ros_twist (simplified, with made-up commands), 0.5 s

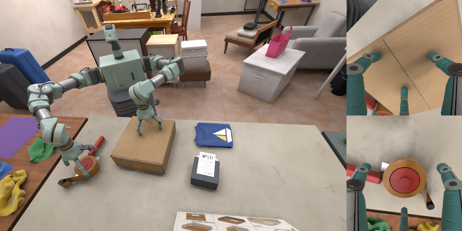R 603 -318 876, 0 0 -100, 69 -72 0, 142, tips 0 -82 146, 71 41 147, -71 41 147. L 543 47 919, 0 0 -100, 53 85 0, 111, tips 0 64 146, 54 -31 147, -55 -32 147. Base. Camera 1131 22 1561, -68 20 -71, 34 94 -7

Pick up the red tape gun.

right_twist: {linear: {x: 0.001, y: 0.000, z: -0.067}, angular: {x: 0.00, y: 0.00, z: 0.01}}
right_gripper: {position: 0.142}
right_thumb: {thumb_x: 0.000, thumb_y: 0.000, thumb_z: 0.000}
right_index: {index_x: 0.000, index_y: 0.000, index_z: 0.000}
right_middle: {middle_x: 0.000, middle_y: 0.000, middle_z: 0.000}
left_twist: {linear: {x: 0.000, y: 0.000, z: 0.000}, angular: {x: 0.00, y: 0.00, z: 0.00}}
left_gripper: {position: 0.112}
left_thumb: {thumb_x: 0.000, thumb_y: 0.000, thumb_z: 0.000}
left_index: {index_x: 0.002, index_y: -0.002, index_z: -0.001}
left_middle: {middle_x: 0.000, middle_y: 0.000, middle_z: 0.000}
cmd_vel: {linear: {x: 0.000, y: 0.000}, angular: {z: 0.000}}
